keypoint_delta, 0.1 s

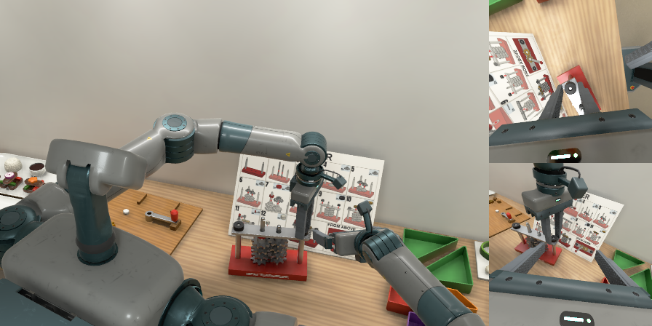R 270 941 1074, -14 54 83, 99 0 17, 128. L 184 1018 1173, -1 100 0, -43 0 -90, 38. Base. Camera 1169, 1 57 82, 100 -2 0

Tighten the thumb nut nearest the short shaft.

R500500500 L499500500503500504499500496 B500500500
